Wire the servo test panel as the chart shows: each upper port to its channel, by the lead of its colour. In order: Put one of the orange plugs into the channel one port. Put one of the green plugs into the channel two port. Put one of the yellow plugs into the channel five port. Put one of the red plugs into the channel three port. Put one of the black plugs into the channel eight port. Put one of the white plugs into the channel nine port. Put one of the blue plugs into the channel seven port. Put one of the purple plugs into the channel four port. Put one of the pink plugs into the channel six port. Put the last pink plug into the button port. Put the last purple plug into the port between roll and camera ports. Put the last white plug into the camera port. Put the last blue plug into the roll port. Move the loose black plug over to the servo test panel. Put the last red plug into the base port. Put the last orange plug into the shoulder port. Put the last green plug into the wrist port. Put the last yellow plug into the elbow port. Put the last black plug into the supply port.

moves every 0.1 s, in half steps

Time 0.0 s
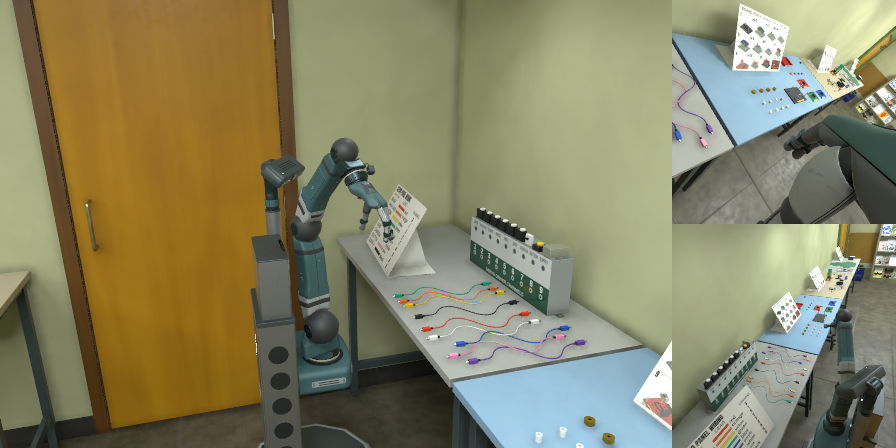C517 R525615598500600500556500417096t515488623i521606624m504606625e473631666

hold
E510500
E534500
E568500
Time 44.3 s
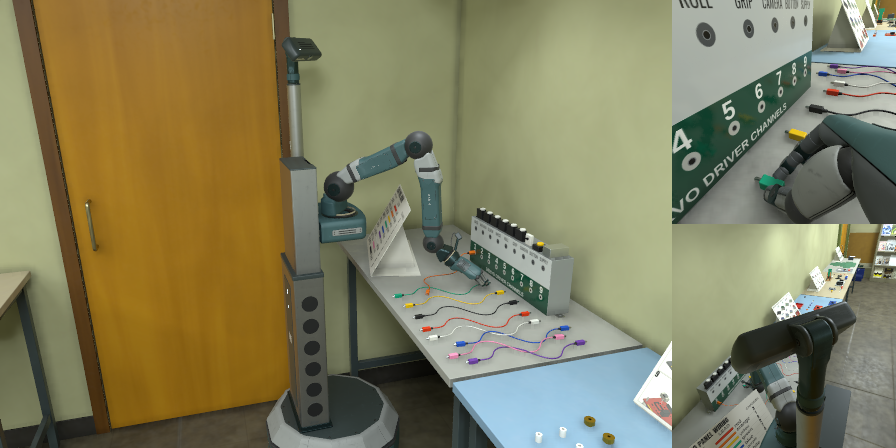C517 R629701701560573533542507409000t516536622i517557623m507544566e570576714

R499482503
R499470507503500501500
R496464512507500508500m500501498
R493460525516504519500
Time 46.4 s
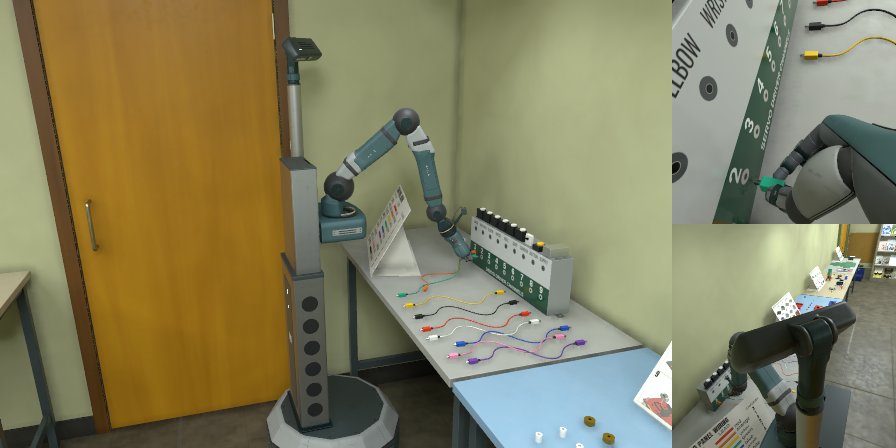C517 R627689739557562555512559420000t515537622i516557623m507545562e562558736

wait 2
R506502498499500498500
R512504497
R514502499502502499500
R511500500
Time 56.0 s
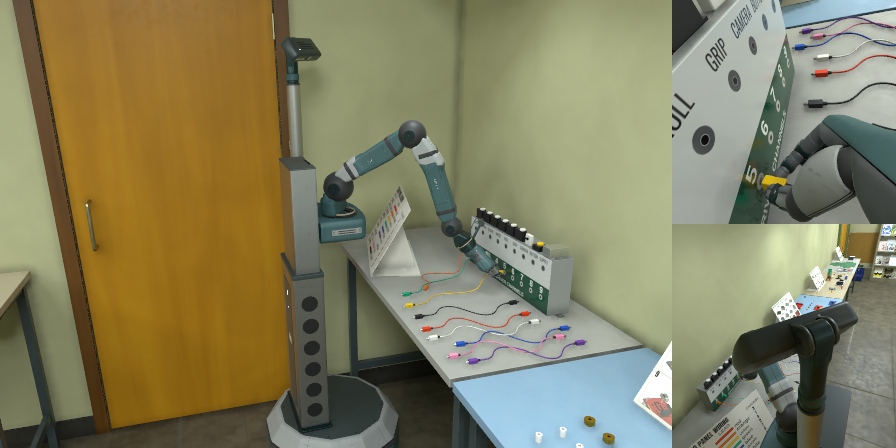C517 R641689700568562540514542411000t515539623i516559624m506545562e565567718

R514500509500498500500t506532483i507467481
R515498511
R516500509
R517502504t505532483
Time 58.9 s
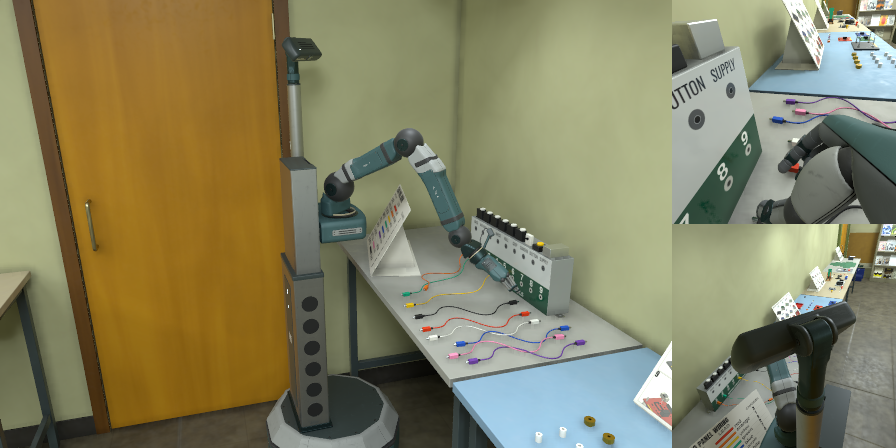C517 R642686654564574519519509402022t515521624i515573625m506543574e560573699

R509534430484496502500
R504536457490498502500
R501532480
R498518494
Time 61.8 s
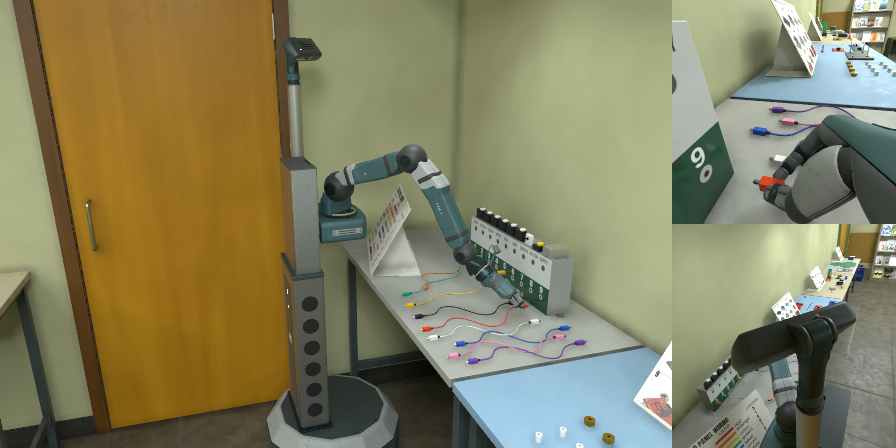C517 R643692641565575514516505401000t517536623i516557624m507544563e562584692

R472408500517506517500t501514495i503485494
R467398503523508521500t501518493i504481492
R463396504527508526500t501523490i504478489m500501500
R460398503528508527500t502526488i502475487m500500501
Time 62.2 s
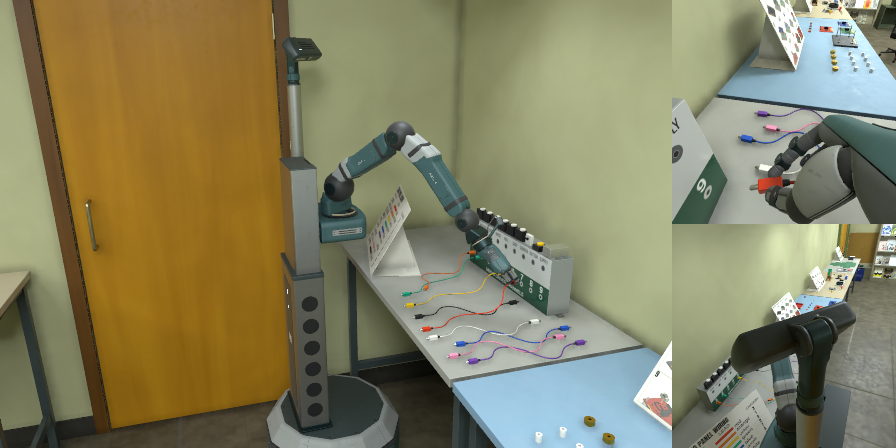C517 R635670641554581524507524403000t513537622i522556624m507545562e553565698

R458398504528510527500t506529486i499472484
R457400506531512529500t510532483i503469481
R454400510532512530500i505469482
R451404513532512530500t511534482i506468481
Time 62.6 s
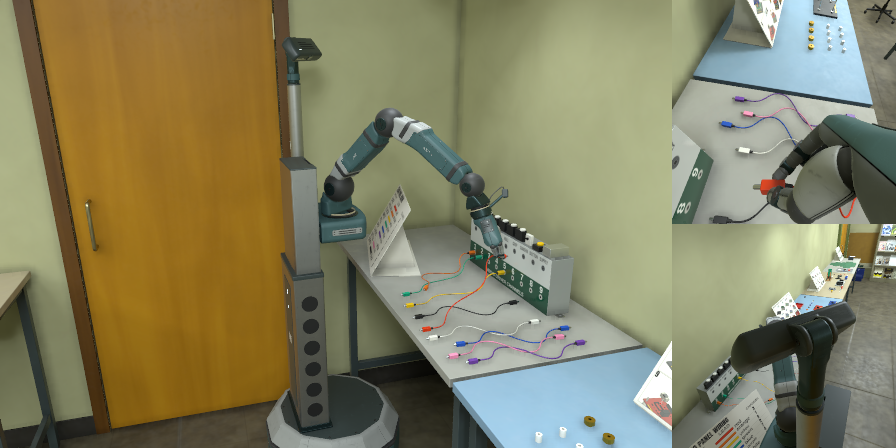C517 R624649643540584538491544411000t513537623i517556624m507545563e544554703

R447410517531514529500
R439416524528514527500
R434424535526514526500
R429440548524514523500
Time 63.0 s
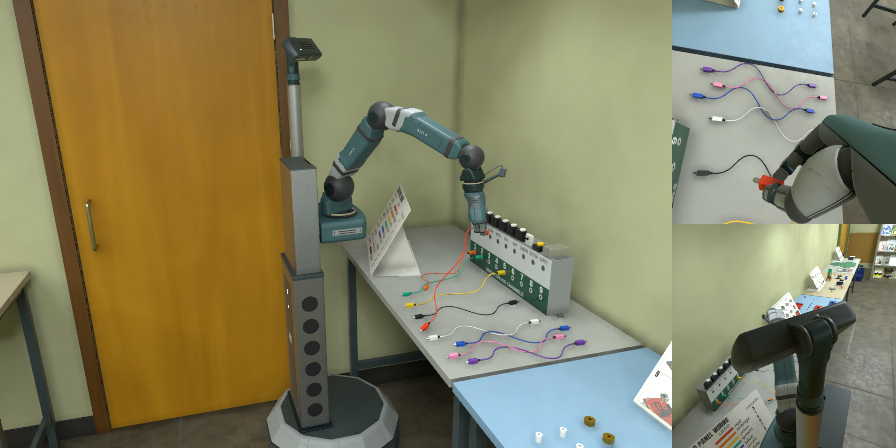C517 R610631650530581550472557423000t518536623i516556624m507545563e538549706

R425458560521512520500
R428478572517510517500
R431494581512508514500
R441510588509504512500
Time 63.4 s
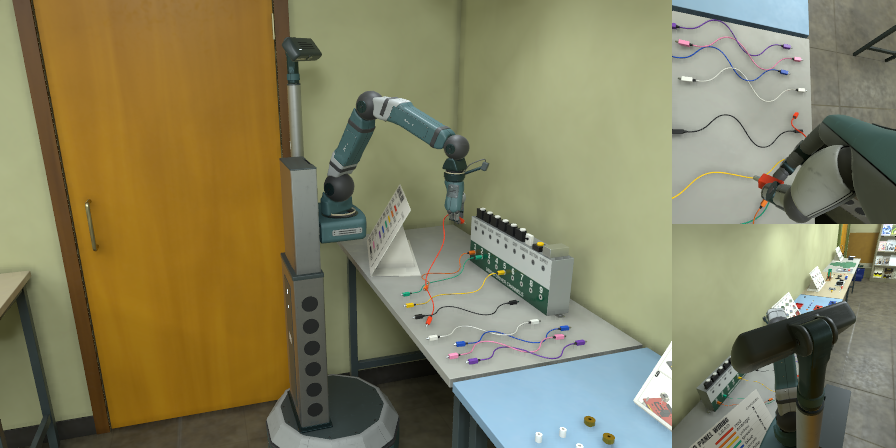C517 R595628667525579556460561432000t519537623i516556624m507545563e529541714

R452522595
R466534598501498502500t502534482
R478542597497496497500
R494550593493492492500
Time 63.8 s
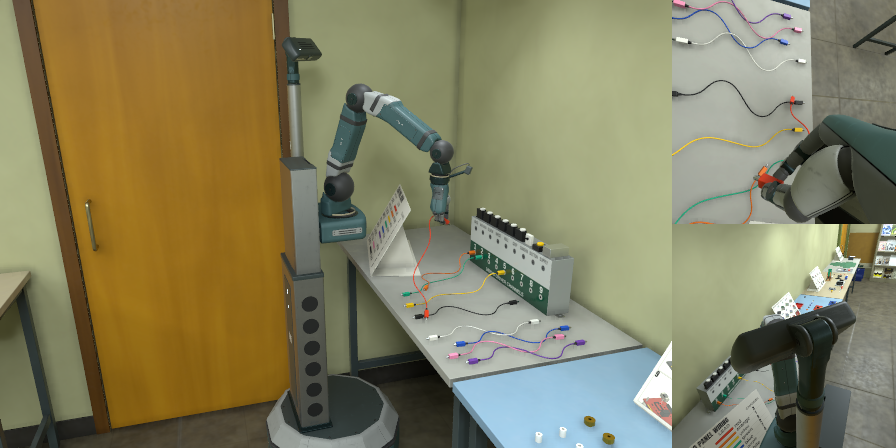C517 R588636688524579556462561430000t520537623i516556624m507545563e521535726

R507560588490490487500
R520570578489488483500
R532574569489488478500
R542578561488490477500
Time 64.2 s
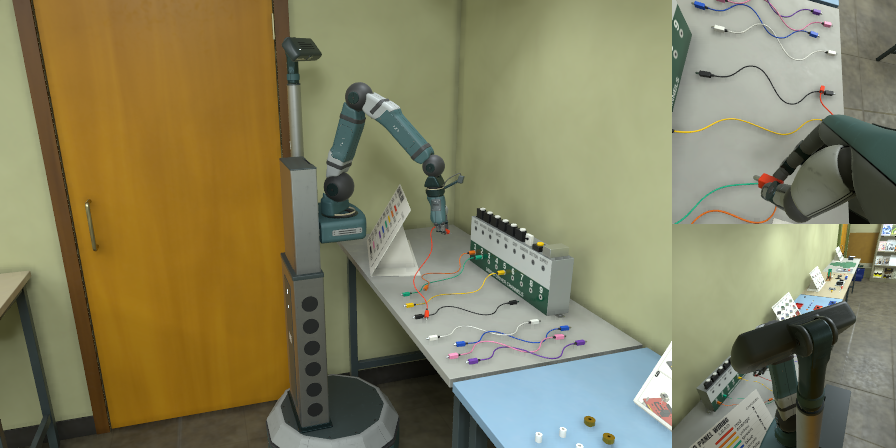C517 R594651704531580552477559423000t520537623i516556624m507545563e520534730

R548580554490492474500t500534482
R552582548491492471500
R556584544492492469500
R561582540492494469500
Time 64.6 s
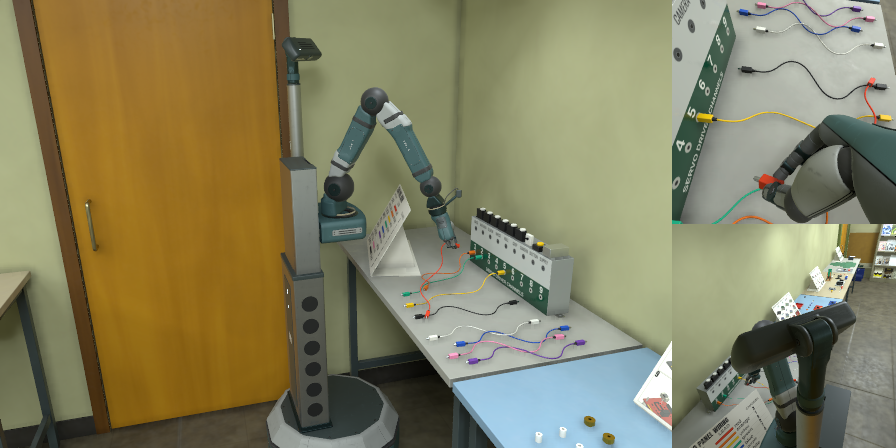C517 R606669714544576549494557418000t518537623i516557624m507545563e534539729

R565580539494494470500
R569578537495494472500
R571572532496494474500
R567558527498496479500
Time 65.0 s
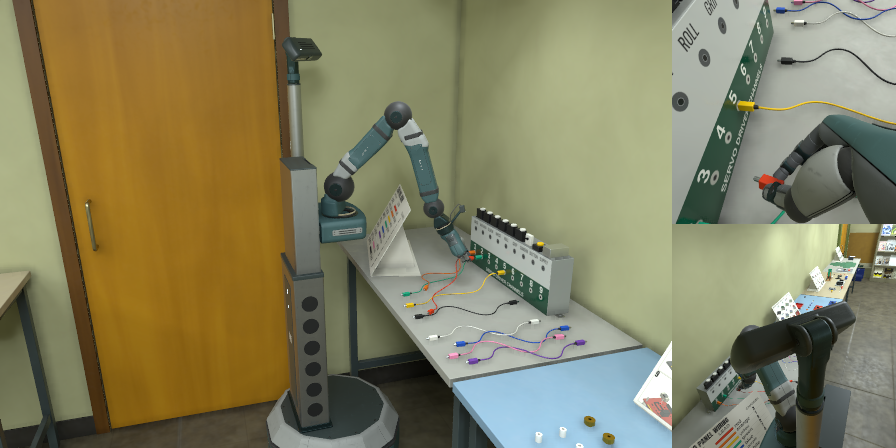C517 R621685722555568549509554416000t518537623i516557624m507545563e554551728

R560542521500496485500
R546526514
R533514508500498496500
R518504501t500531485i506469483
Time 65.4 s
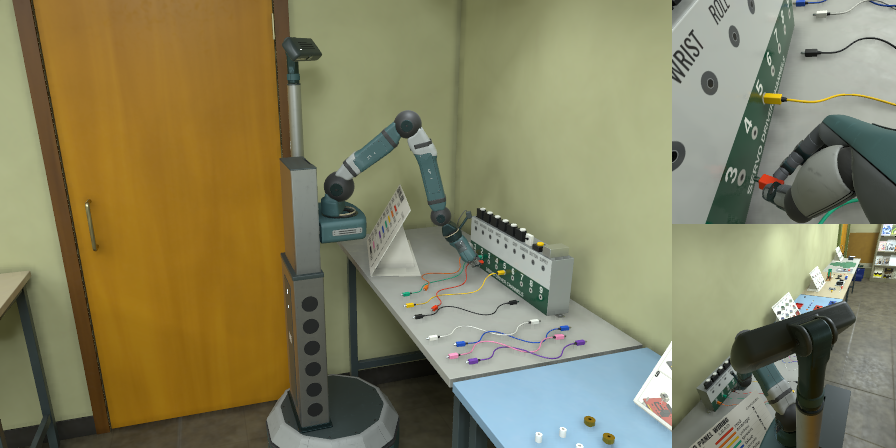C517 R630690725558564550513553416000t518537623i516557624m507545563e562559729

Rt499525489i505475487m500501499
Rt498517493i503481492m500501498
Rt499514495i503484494m500501499
hold
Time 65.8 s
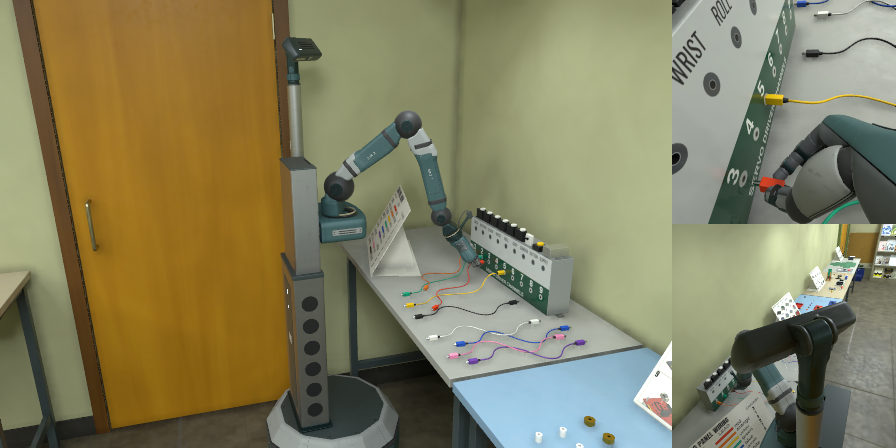C517 R630689725558564550513553416000t515536623i516557624m507546561e563560729

Rt501514495i503484494m500499501
hold
hold
R506500498498498501500t503515495
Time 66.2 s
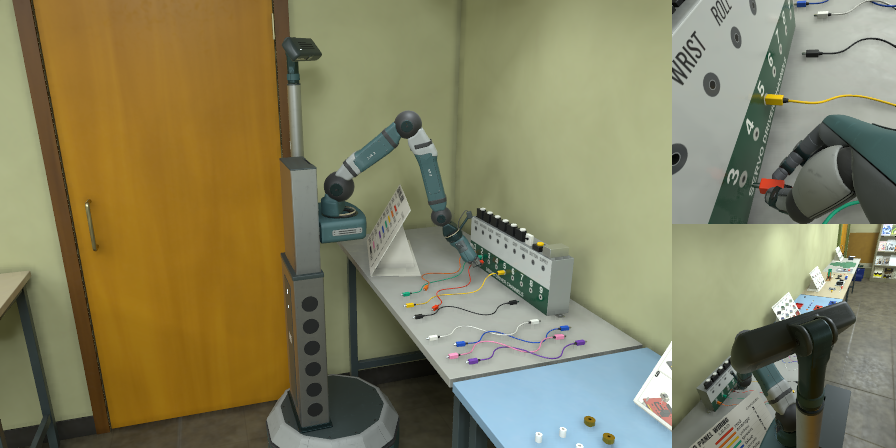C517 R630689725558564550513553416000t514536623i517557625m507545562e563560729

R511500496499496503500
R514502497
R511502500501500502500
R510500504
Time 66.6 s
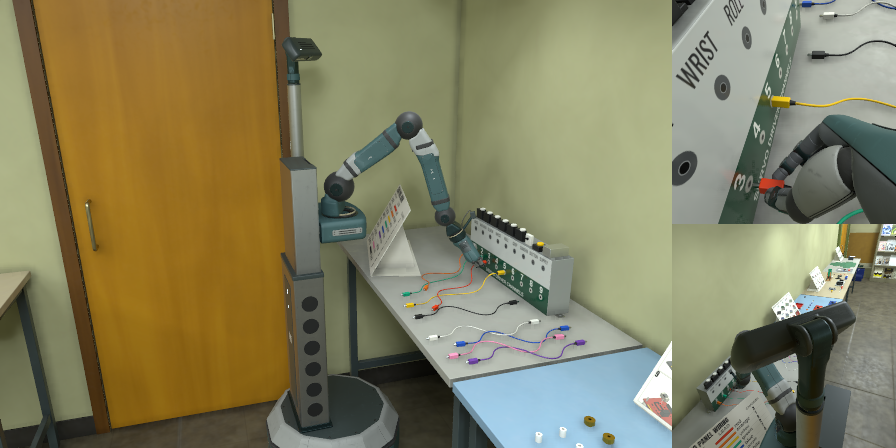C517 R633690724556565551514553416000t514535623i517557624m507545562e563560729

R511498506t504516495i502485494
R509498507
R510498509502500499500t504516494
R512498508t505520492i504481491
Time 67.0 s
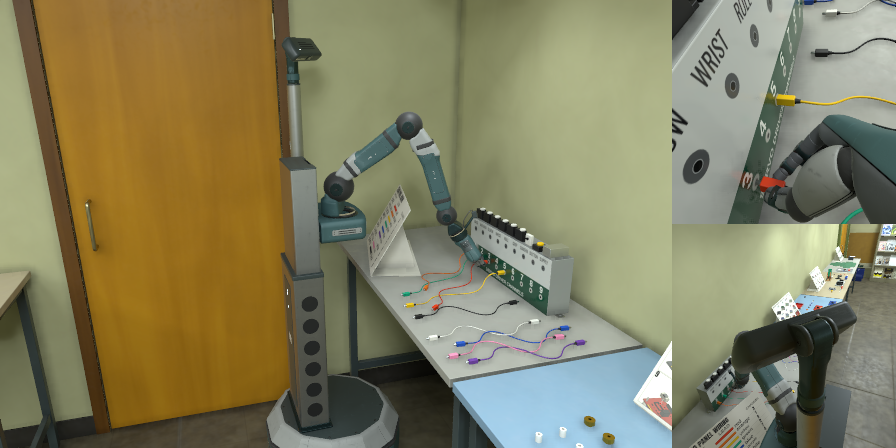C517 R634689726556565551513554417000t515536623i516557625m507545562e564561730

R514498509t505524490i505477489
R514498509t505527488i504472486
R514498509t506529485i501469482
R513498510500500500500t508533482i507466480
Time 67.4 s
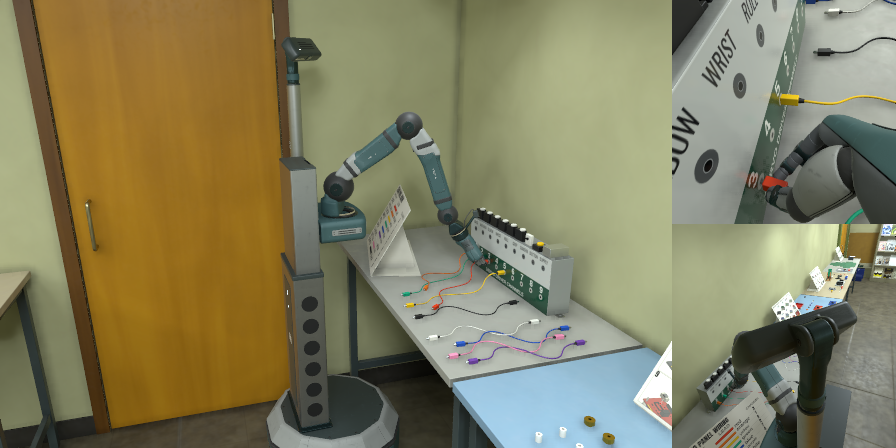C517 R635689726556565551513554417000t514537623i516557624m507545562e564561730

R513498510t508534482
Rt508533482
R513500506
R514502503
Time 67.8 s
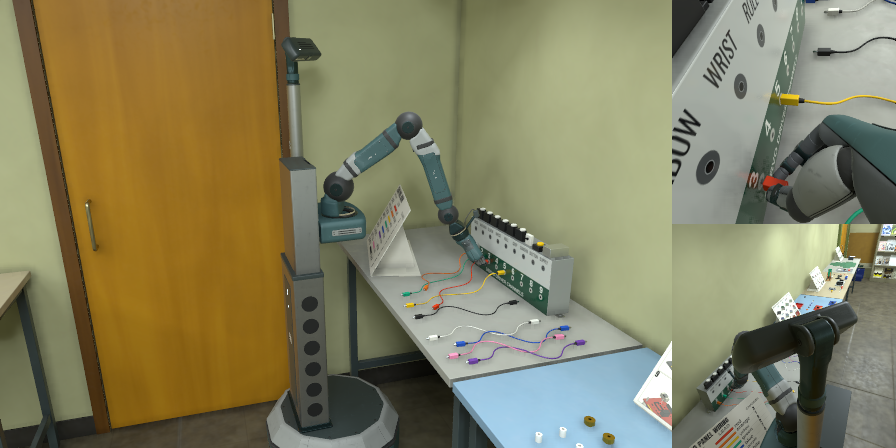C517 R635689726556565551513555417000t514538623i516558624m507545562e564561730

R516502502
R516502502
R515500505
hold
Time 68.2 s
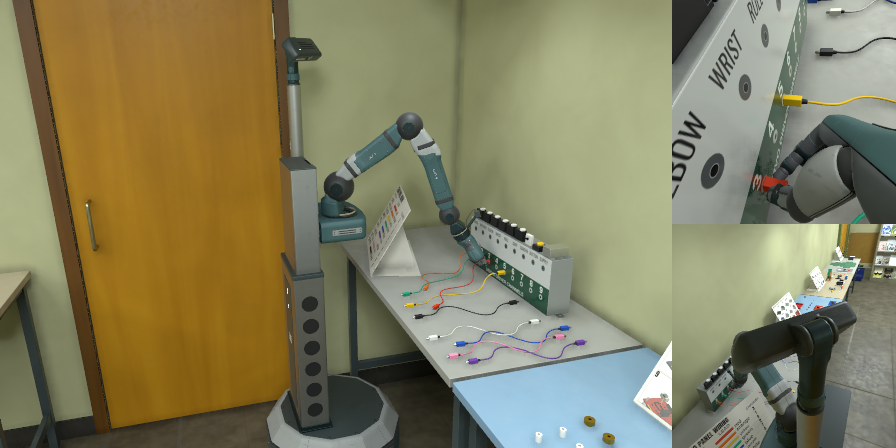C517 R636689726556565551513554417000t513538623i516558625m507545562e564561730

Rt510532482
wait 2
R505500502t507522490i505476489
R503500501t502506498i501494498
Rt500499500i500502500
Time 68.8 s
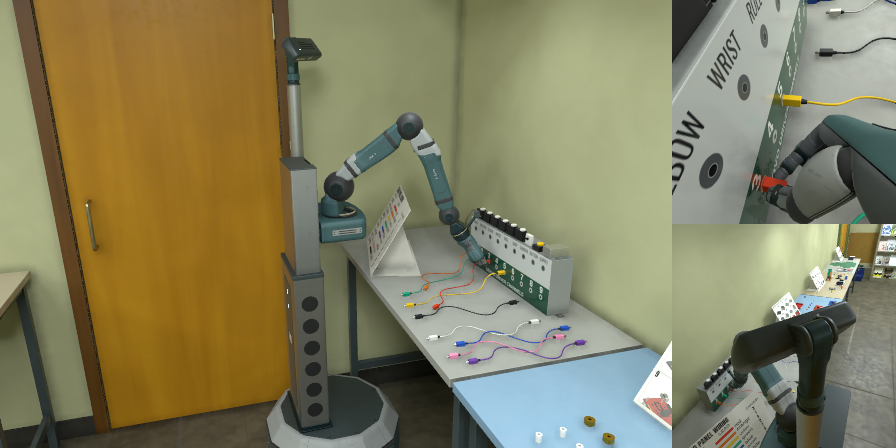C517 R636689726556565551513554417000t513537623i516558625m507545562e564561730

Rt500497500i500504500
Rt500492500i499506500m500500501
Rt501490501i499509500m500499505
R500500500t501491501i499506500m500497506
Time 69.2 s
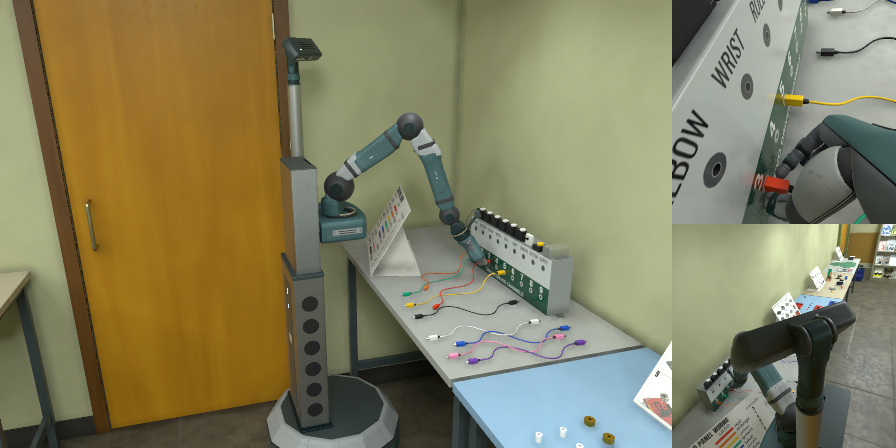C517 R637689726556565551513554417012t514529623i515566625m507544565e564561730

R495496498t502491501i500507500m500500506
R481488486500504500500i500505501m500500503
R471476471499506498500m500500502
R468464448496506495500m499500505
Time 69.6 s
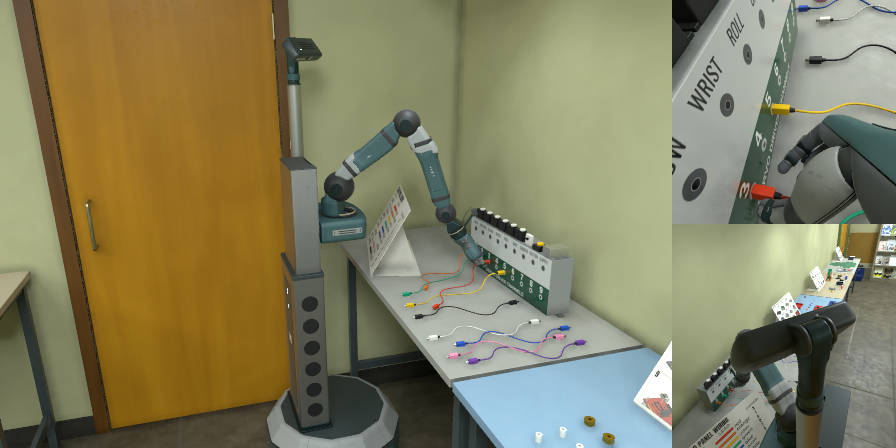C517 R632685722558565549511553416021t515522624i515572626m507543569e561558729

R477458427491506493500
R495462412485504489500
R509472404479500485500
R518482400476498484500m500500501
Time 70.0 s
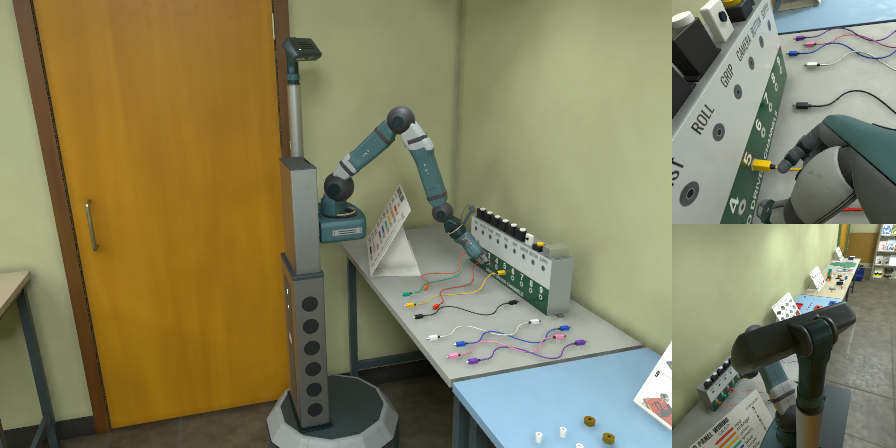C517 R632678702565565540515541410022t515522624i515573626m506543573e556555722

R519492397473498485500
R519504397471496486500
R517516398469496487500
R518528400470498488500
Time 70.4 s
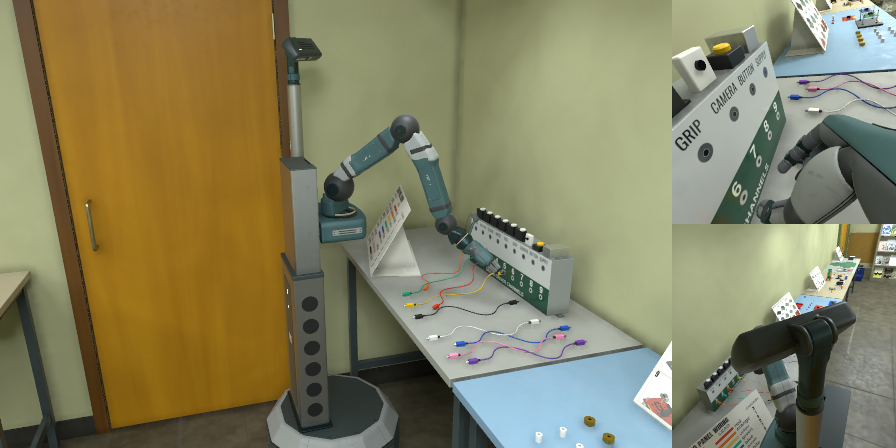C517 R637680680570565528521519404022t515521624i515573626m506543574e558561712

R517540407472500490500
R512552426477500492500
R507556448483500496500
R503548471490500497500
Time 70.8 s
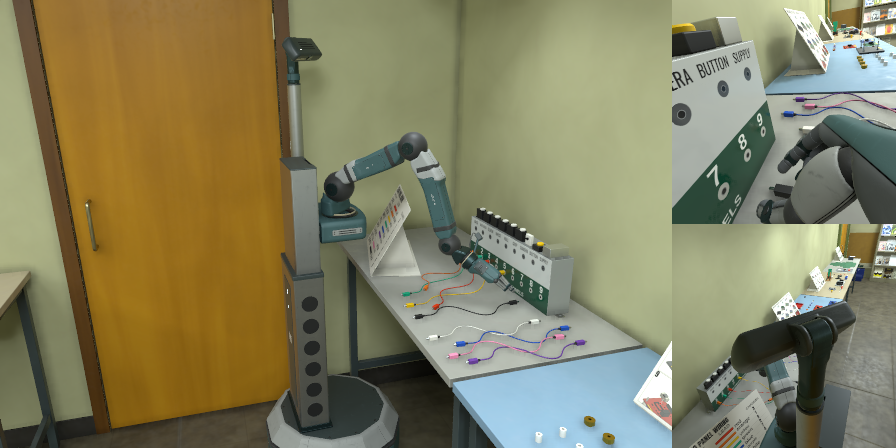C517 R640690666573566519522503402022t515521624i515573626m506543574e564575702

R499536486
R498518494
hold
hold
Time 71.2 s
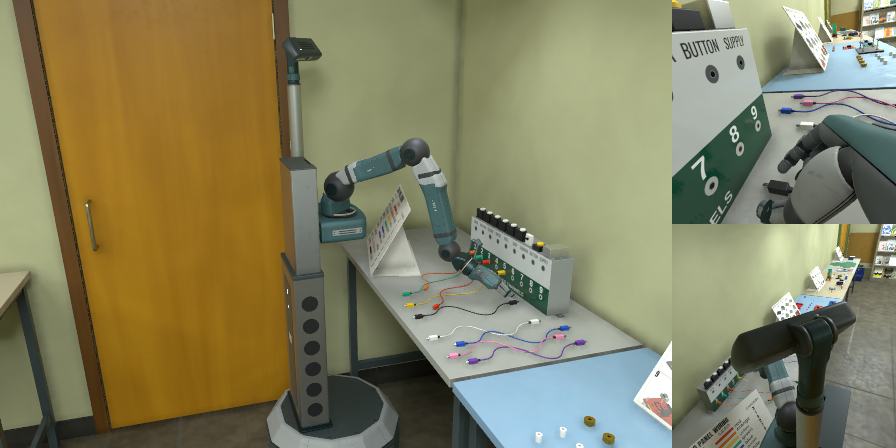C517 R640694665574565518522502402022t515521624i515573626m506543574e565579701

R504510490t500504501i500494500
R510520481499500503500
R508526482i500493499
R506526487499500503500t500505500i500494500
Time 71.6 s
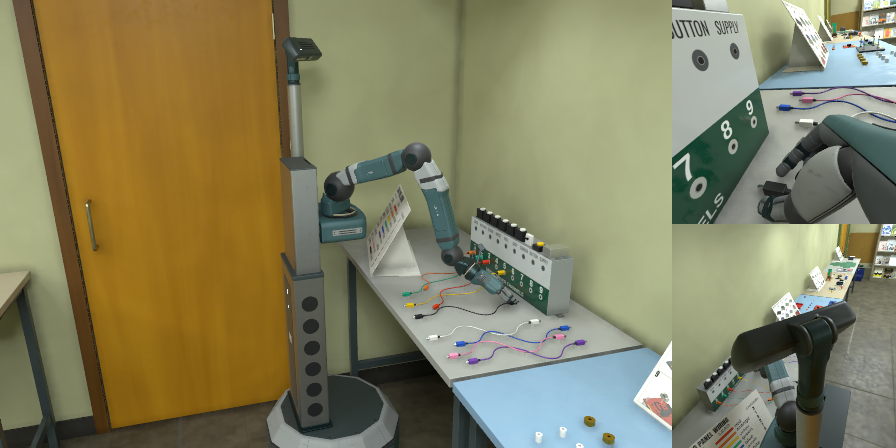C517 R642698662573567517521502402015t515525625i515566625m506543574e566583699

R501522493t500506500
R500514496t500506499i500496499
R497508499t501518495i502483495m500500498
R498508501t500501500i499500500m500501500
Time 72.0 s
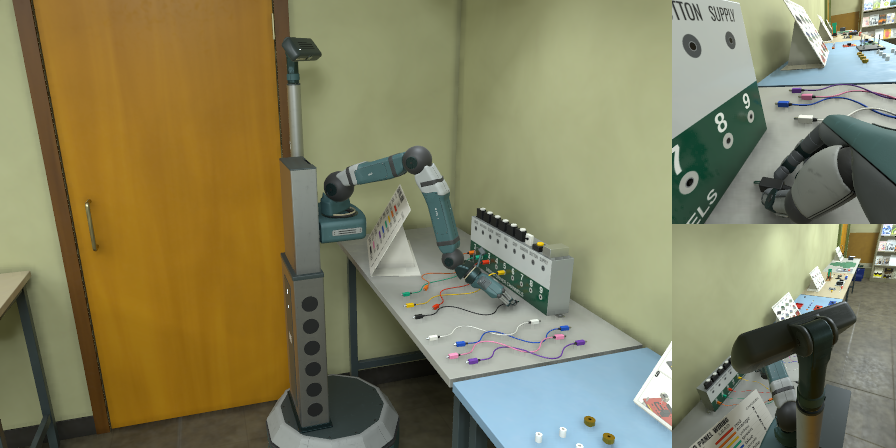C517 R642701661572567517521502402001t517535623i516558624m506543573e567586698

Rt499499500i500502500
Rt499504499i500498499m500500499
Rt501518493i503485494m500500497
Rt502531486i505473487
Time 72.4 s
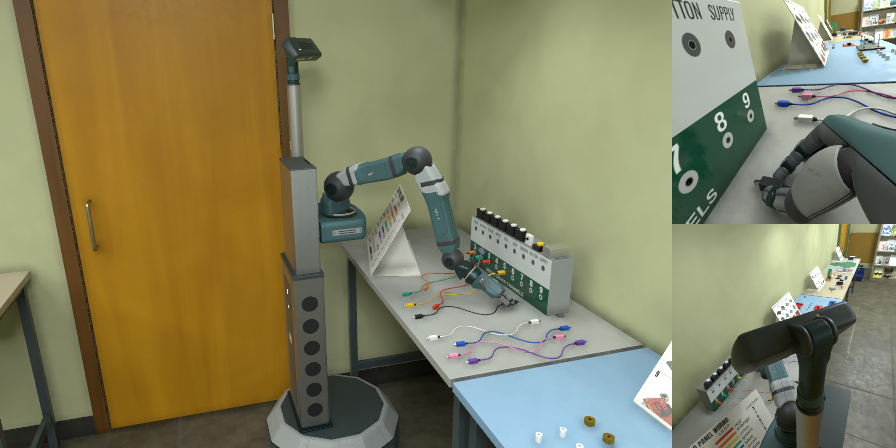C517 R642701661572567517521502402000t517536623i517557624m506544572e567586698

Rt503534482i506469482m500500497
Ri506469482m500500497
Rt503533483i506468482m500500497
Rm500500497
Rm500500497
hold
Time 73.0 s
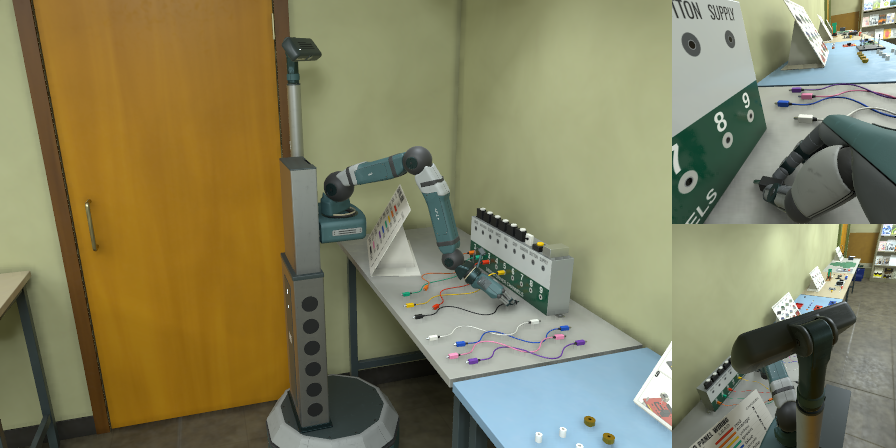C517 R642701661572567517521502402000t517536623i517556624m506544567e567586698

R498502501t503534482m500500497
R498496501
R500486500
R499470498t503531484i506471483m500501498
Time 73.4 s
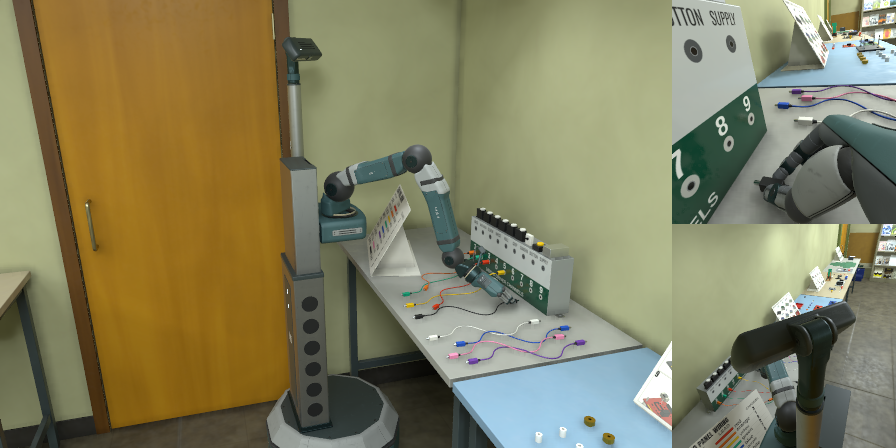C517 R642699661572567517521502402000t517537623i516557624m506544564e567585698

R494460496503502501500t502524489i505477488m500501498
R485452484509508501500t501517494i503483493m500501497
R481454475514512503500t500513495i502487495
R509472486512506504500m500500499
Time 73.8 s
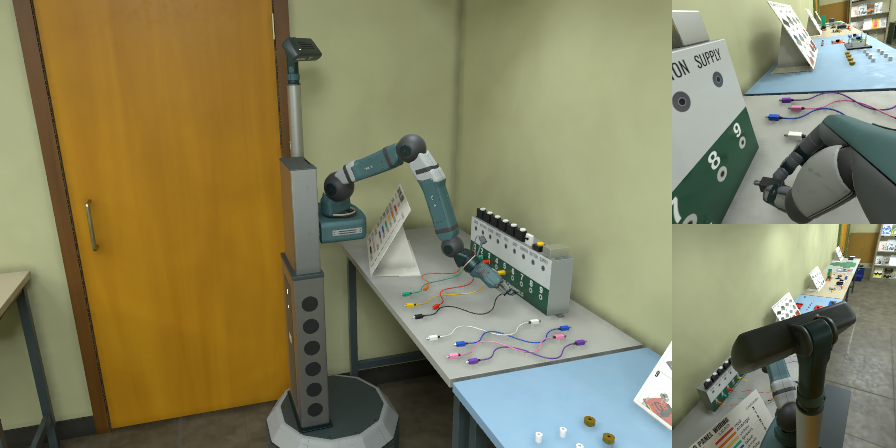C517 R639689658572567517515509402000t516536623i516557624m506545561e562576699

R538492502508500503500m500500501
R540502508505498502500t501514495
R528502506501496502500
R514500503
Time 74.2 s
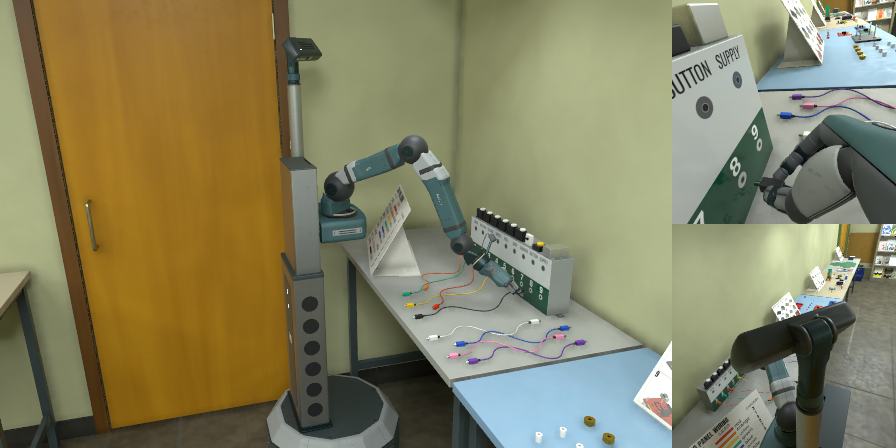C517 R647689659571568521517512402001t516536623i516557624m506545562e564577700

hold
hold
hold
R504500500501500497500
R511500500
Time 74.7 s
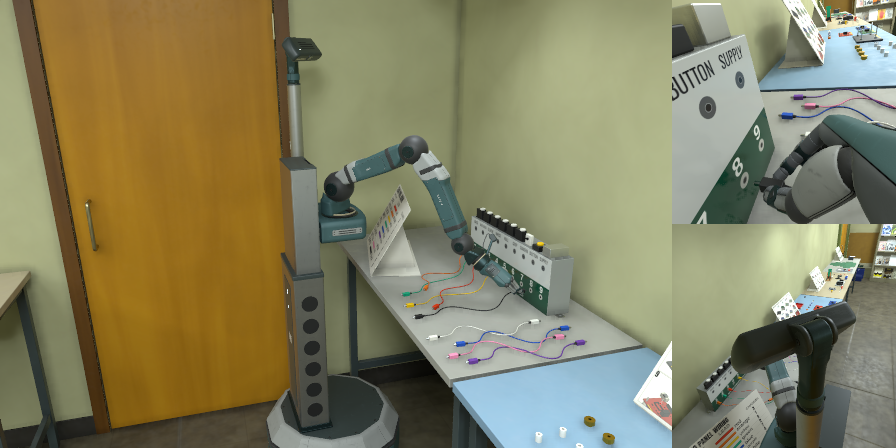C517 R647689659571567521517512402001t516536623i516557624m506545562e564578701

R513500501502500499500
R512500502
R512500502502500499500
R512500502503500501500
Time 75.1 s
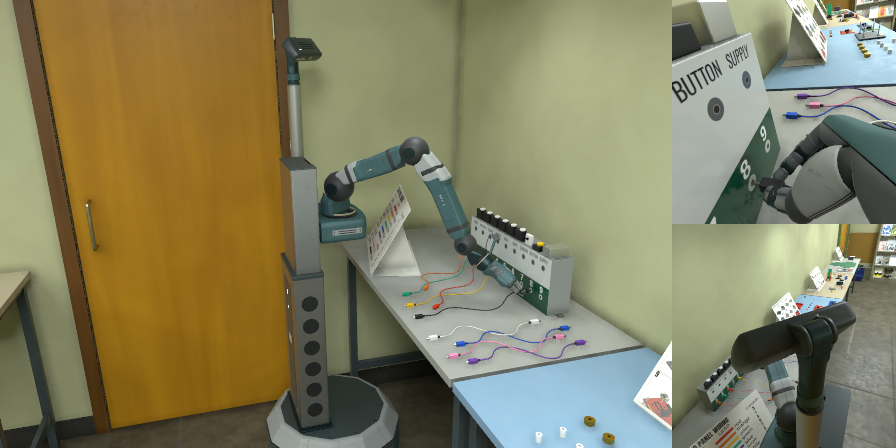C517 R650689659572566522517513402001t516536623i516557624m506545562e565579701

R512500504503500501500
R513500506503500501500t502516494i503484493
R514502507502500499500t503520492i504481491
R514502507502500499500t503523490i504477489
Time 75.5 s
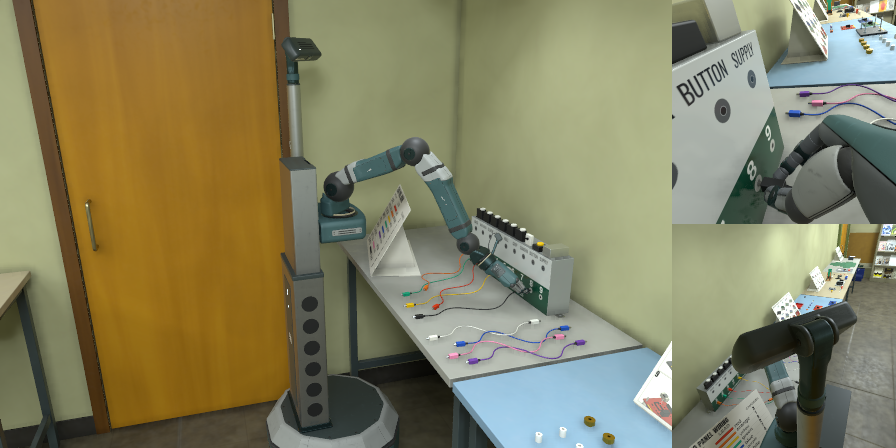C517 R651690660571566523517515403000t515536623i518557624m506545562e566579701

R514500507503500501500t504527488i504474486
R514500507t506529486i500471483
R511502511t509532483i504467480
R511502511502500499500t510533483i507468482
